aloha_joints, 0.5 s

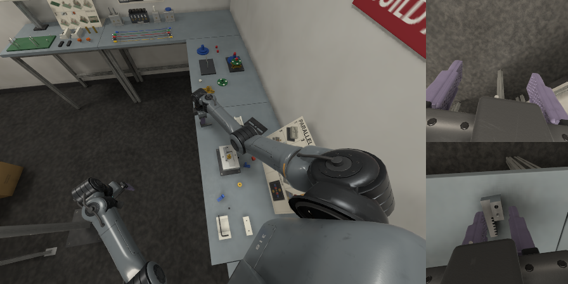R joints 40 14 14 43 -14 -85 -61, 611 -436 914, 0 0 -100, 82 -57 0, 34. L joints 29 -4 -7 70 0 -99 7, 587 173 955, 0 0 -100, 0 -100 0, 94. Torso joints 577. Base. Camera 200 -49 1690, 29 -35 -89, -77 -64 0
[0.498, -0.064, -0.118, 1.229, 0.004, -1.731, 0.130, 1.00, 0.691, 0.238, 0.244, 0.757, -0.239, -1.482, -1.069, 0.36, 0.577, 0.000, 0.000, 0.000]

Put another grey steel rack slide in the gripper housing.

[0.497, -0.063, -0.118, 1.230, 0.004, -1.731, 0.130, 1.00, 0.709, 0.248, 0.221, 0.655, -0.223, -1.389, -1.077, 0.36, 0.577, 0.000, 0.000, 0.000]
